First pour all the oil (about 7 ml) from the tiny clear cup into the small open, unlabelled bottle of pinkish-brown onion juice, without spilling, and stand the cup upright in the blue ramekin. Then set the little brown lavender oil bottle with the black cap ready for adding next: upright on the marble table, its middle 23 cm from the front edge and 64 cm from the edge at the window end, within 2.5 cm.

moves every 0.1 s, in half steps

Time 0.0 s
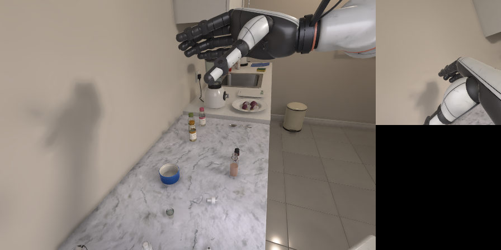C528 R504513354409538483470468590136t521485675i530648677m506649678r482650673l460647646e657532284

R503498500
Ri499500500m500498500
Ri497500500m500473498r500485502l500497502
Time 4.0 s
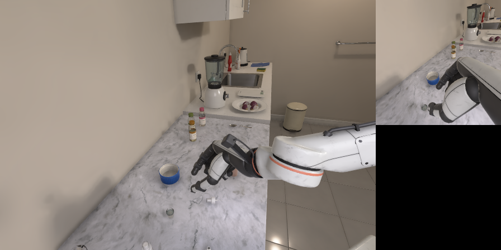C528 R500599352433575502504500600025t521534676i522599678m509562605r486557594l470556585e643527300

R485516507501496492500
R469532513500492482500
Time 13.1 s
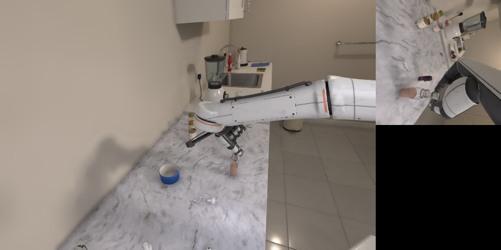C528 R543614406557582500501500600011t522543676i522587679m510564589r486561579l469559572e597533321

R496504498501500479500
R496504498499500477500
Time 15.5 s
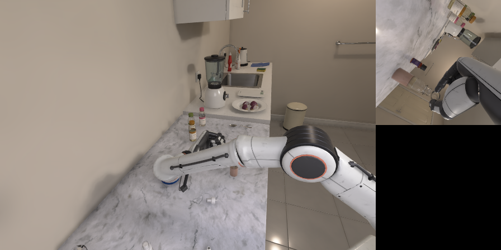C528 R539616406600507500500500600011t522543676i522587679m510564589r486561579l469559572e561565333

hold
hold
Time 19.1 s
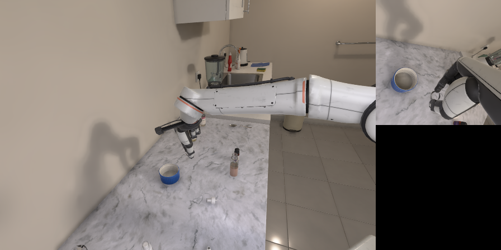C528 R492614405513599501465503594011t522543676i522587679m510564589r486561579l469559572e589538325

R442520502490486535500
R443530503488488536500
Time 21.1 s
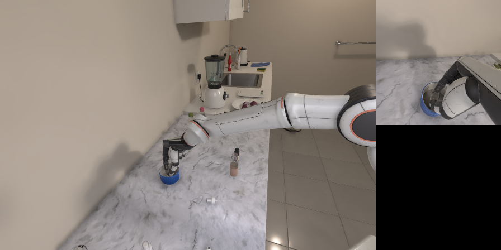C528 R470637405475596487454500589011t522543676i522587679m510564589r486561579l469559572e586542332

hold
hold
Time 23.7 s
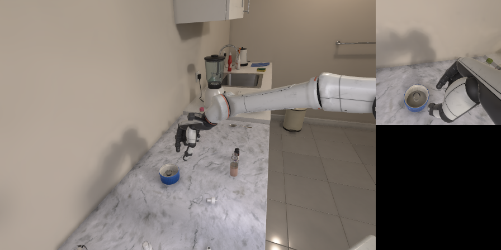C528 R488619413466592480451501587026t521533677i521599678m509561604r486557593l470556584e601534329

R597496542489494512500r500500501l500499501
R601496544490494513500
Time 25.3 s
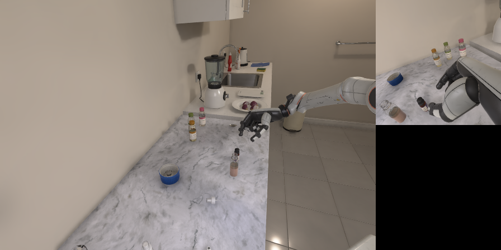C528 R564624442440560448434500575025t521534677i521599678m509562605r486557594l469555585e628546360

R495514491
R499504496498500501500
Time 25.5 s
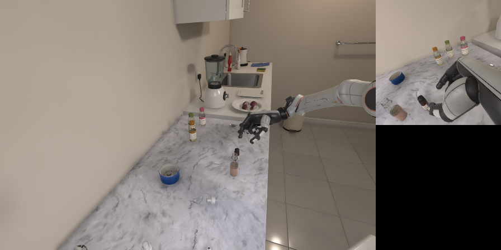C528 R564626442440559446433500574025t522534677i521599678m509562605r486557594l469555585e628547361

hold
hold
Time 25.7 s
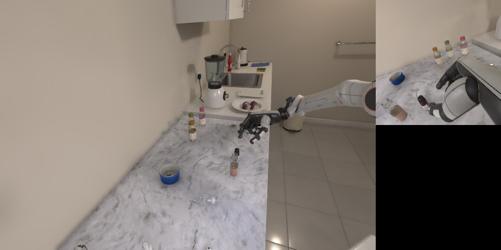C528 R564626442439558446433500575025t522534677i521599678m509562605r486557594l469555585e628547361

hold
hold
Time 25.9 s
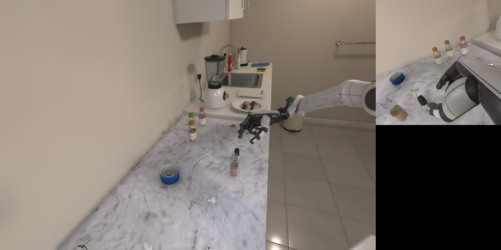C528 R564626442439558446433500575025t522534677i521599678m509562605r486557594l469555585e628547361

hold
R497500497
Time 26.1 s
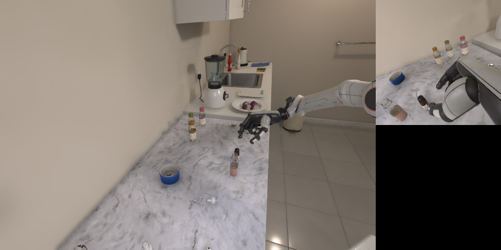C528 R564626442439558446433500575025t522534677i521599678m509562605r486557594l469555585e628547361

hold
hold
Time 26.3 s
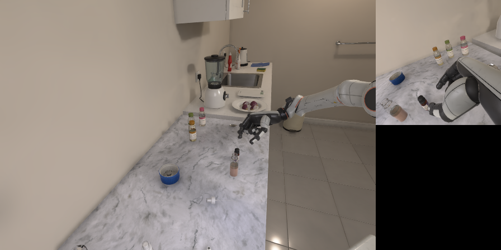C528 R563626441439558446433500575025t522534677i521599678m509562605r486557594l469555585e628547361

hold
R496504493
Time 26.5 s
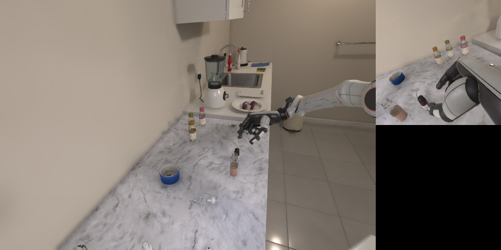C528 R563626441439558446433500575025t522534677i521599678m509562605r486557594l469555585e628547361

R487510485
R474518475
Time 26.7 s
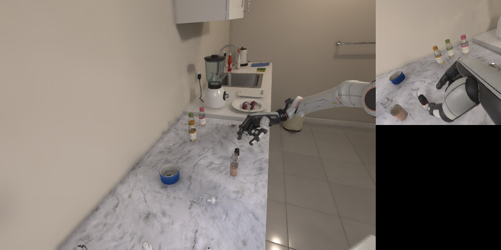C528 R562627440439558446433500575025t522534677i521599678m509562605r486557594l469555585e627547361

R463526468
R462530467
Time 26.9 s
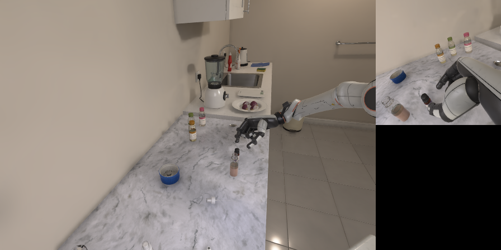C528 R558630437439558446433500575025t522534677i521599678m509562605r486557594l469555585e626546360

R466528468
R471524472
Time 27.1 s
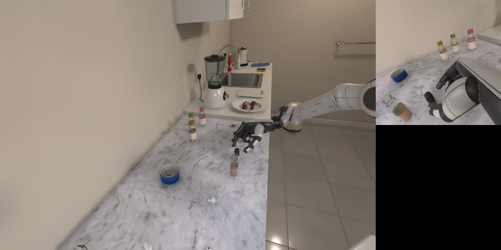C528 R555633434439558446433500575025t522534677i521599678m509562605r486557594l469555585e624546359

R479518478
R486514483
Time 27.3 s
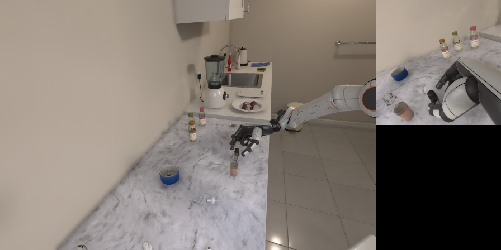C528 R551636431440558446433500575025t522534677i521599678m509562605r486557594l469555585e623545358

R490510488
R494504492
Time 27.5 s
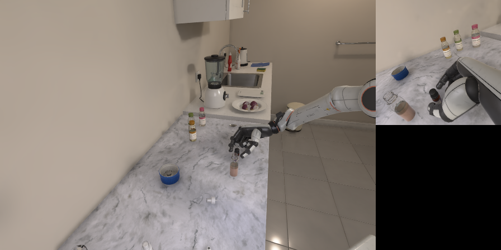C528 R550638430439558446433500575025t522534677i521599678m509562605r486557594l469555585e623545358

R499500496
hold
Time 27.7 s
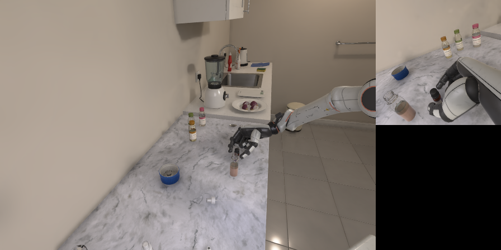C528 R550638430439558446433500575025t522534677i521599678m509562605r486557594l469555585e622545358

Rt500503500i500498500
Rt500506500i500495500
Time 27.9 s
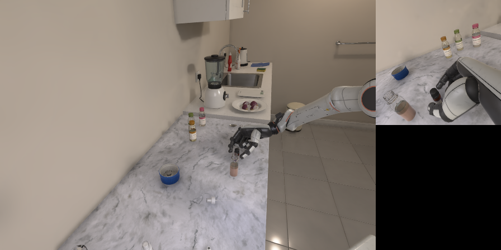C528 R550638430439558446433500575025t522535677i521599678m509562605r486557594l469555585e622545358

hold
Rt500505500i500495500
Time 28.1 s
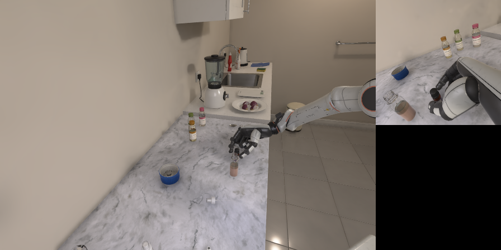C528 R550638430439558446433500575019t522539677i521596678m509562605r486557594l469555585e622545358

Rt500505500i500495500
Ri500495500
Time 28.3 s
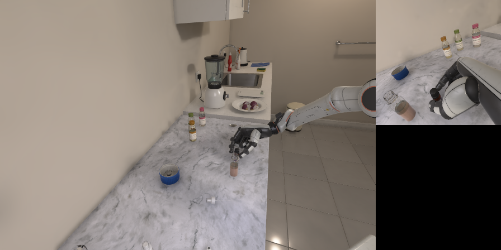C528 R550638430439558446433500575015t522542677i522593678m509562605r486557594l469555585e622545358

Rt499504500i500495500
Rt499505500i500495500
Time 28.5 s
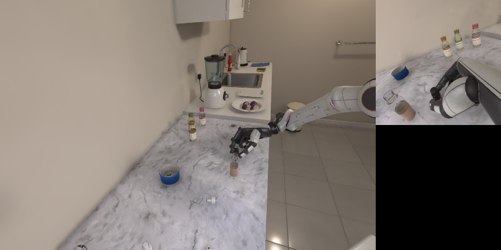C528 R550638430439558446433500575011t522544677i522590678m509562606r486557594l469555585e622545358

Rt500505500i501495500
Rt500501499i500498499
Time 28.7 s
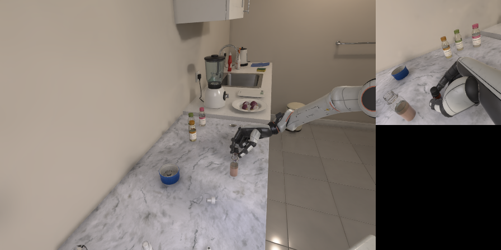C528 R550638430439558446433500575008t521546677i522588679m509562606r486557594l469555585e622545358

Rt501506498i501494498m500500498r500500498l501501499
Rt501511497i501490497m500499495r500500496l501501496
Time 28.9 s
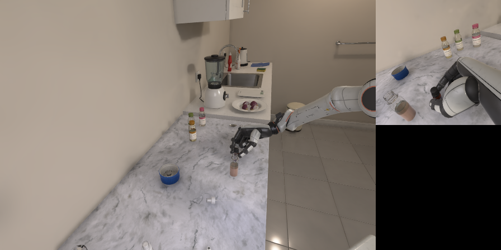C528 R550638430439559446433500575008t521545677i522588678m509562605r486557594l470555585e622545358

Rt501513496i502488496r500500496
Rm500500495r500500496l501501496
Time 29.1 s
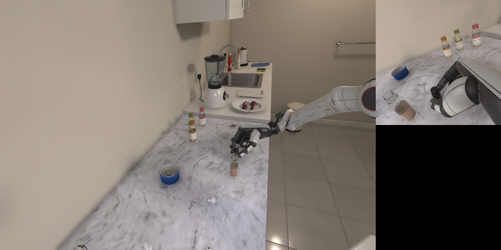C528 R550638430439558446433500575007t521547677i522587678m509562602r486557591l470556581e622545358

Ri502488497m500500495r500500496l501501496
Rt501513497r500500496
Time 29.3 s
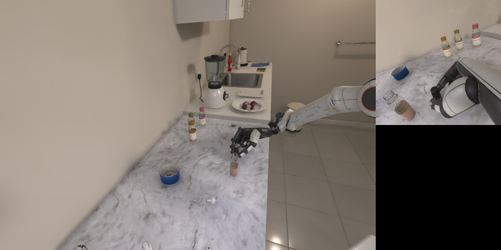C528 R550638430439558446433500575007t521547676i522587678m509562599r486557589l470557580e622545358

Rm500500496r500501496l500501497
Rt501512497m500500496r500501496l500501497
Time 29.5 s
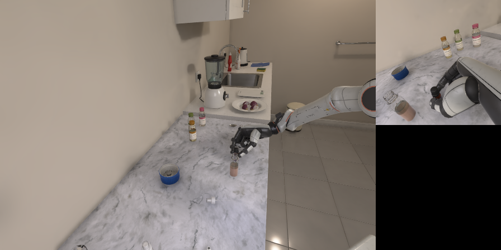C528 R550638430439558446433500575006t521547677i522587678m509562596r486557586l470557577e622545358

hold
Rm500500496r500501496l500501497
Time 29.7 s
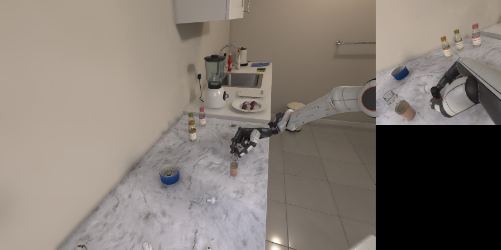C528 R550638430439558446433500575006t521547677i522587678m510562594r486558583l470558575e622545358

hold
R500492497500498500500m500501497r499502498l500501498
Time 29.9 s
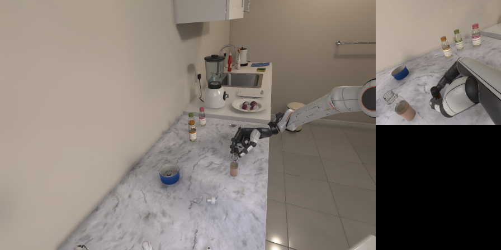C528 R550638430439558446433500575007t521547677i522587678m510562591r486558581l469559573e622545358

R497482497
R482468494500494500500m500502498r499502499
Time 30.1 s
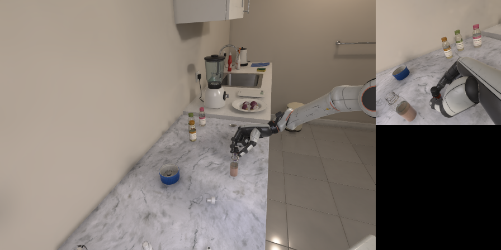C528 R550637429440558445433500574007t521547677i522587678m510563590r486559580l469559573e622545358

R460458489500486500500
R435462484500476500500
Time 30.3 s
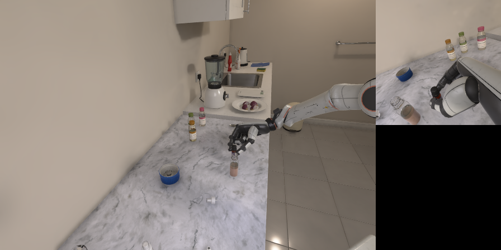C528 R547633429442558444431500572007t521547677i522587678m510564589r485560580l469559573e621545357

R408476480500468500500
R399490466500466500500
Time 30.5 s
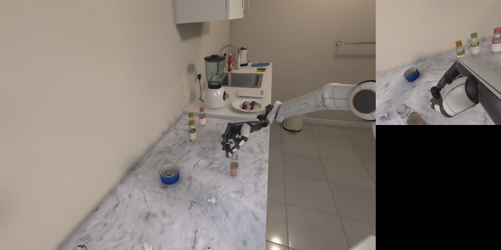C528 R539629427448559438424500565008t521547677i522587678m510565589r485560580l469559572e616548360

R409498446500464500500
R429500427501466502500
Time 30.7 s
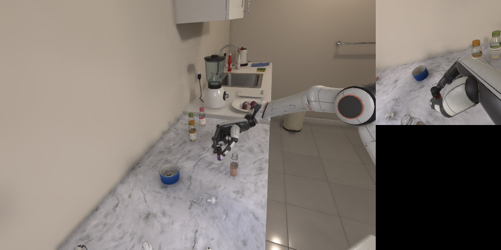C528 R526629421460559430413501550008t521547677i522587678m510565589r485560580l469559572e610551363

R448506416500468503500
R462516423500472503500
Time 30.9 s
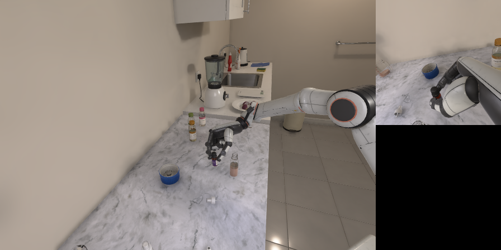C528 R521629414467559427409501541008t521547677i522587678m510565589r485560580l469559572e606552362

R473528445498480501500
R483530467498488501500
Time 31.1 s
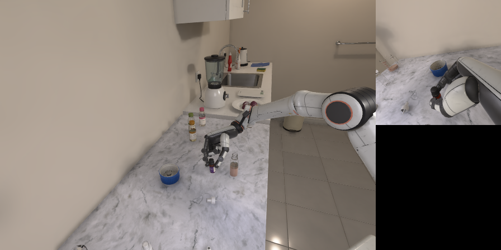C528 R517633405476559423405500531008t521547677i522587678m510565589r485560580l469559572e603554362

R493526485498494501500
R502518496
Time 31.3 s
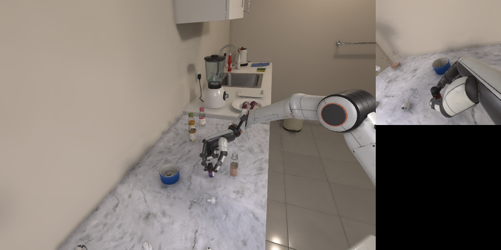C528 R516636403478559422404500528008t521547677i522587678m510565589r485560580l469559572e601555363

R504514499
R502508499
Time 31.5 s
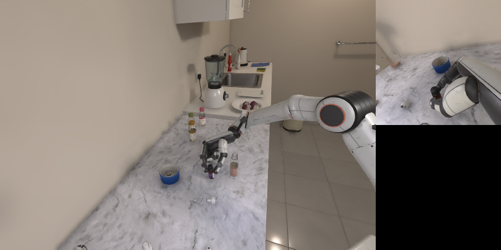C528 R516638403478558422404500528008t522547677i522587678m510565589r485560580l469559572e601556364

hold
hold
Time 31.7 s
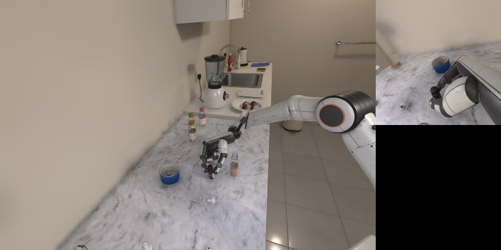C528 R516638403477558422404500528008t522547677i522587678m510565589r485560580l469559572e601556364

hold
hold
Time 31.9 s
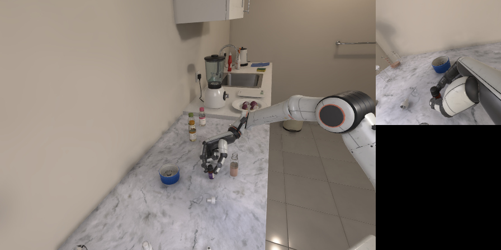C528 R516638403477558422404500528008t522547677i522587678m510565589r485560580l469559572e601556364

R502498499
hold
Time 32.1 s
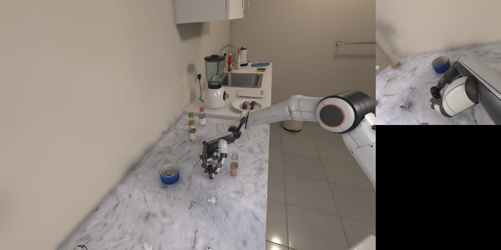C528 R516638403477558422404500528008t522547677i522587678m510565589r485560580l469559572e601556364

hold
hold
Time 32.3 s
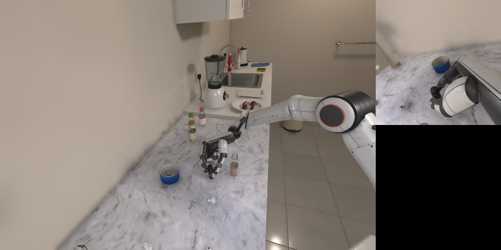C528 R516638403477558422404500528008t522547677i522587678m510565589r485560580l469559572e601556364

R502498499
hold
